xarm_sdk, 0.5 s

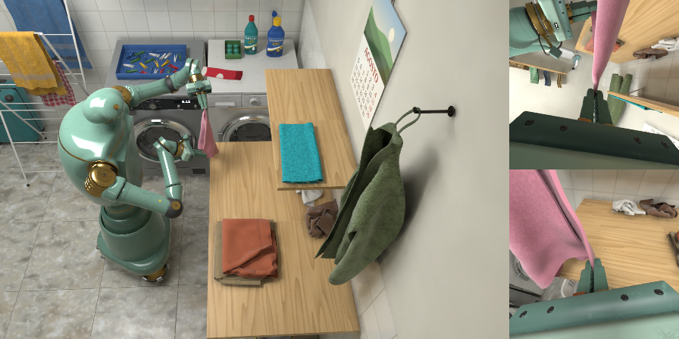R 472 23 1006, 83 17 -53, 32 -93 21, 3. L 488 121 1225, 24 -89 -38, 97 26 0, 4. Base. Camera 599 -1167 2450, 6 60 -80, 100 -6 3
right.set_servo_cartesian([472.0, 23.4, 1005.6, 158.7, -55.6, 36.7])
right.set_gripper_position(21)
left.set_servo_cartesian([487.8, 121.3, 1225.4, 179.6, 67.9, 104.7])
left.set_gripper_position(30)
base.move(0.0, 0.0, 0.0)

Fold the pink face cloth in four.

right.set_servo_cartesian([472.1, 23.3, 1005.5, 158.6, -55.6, 36.8])
right.set_gripper_position(0)
left.set_servo_cartesian([487.8, 121.2, 1225.4, 179.5, 67.9, 104.4])
left.set_gripper_position(0)
base.move(-0.2, 0.1, 0.0)
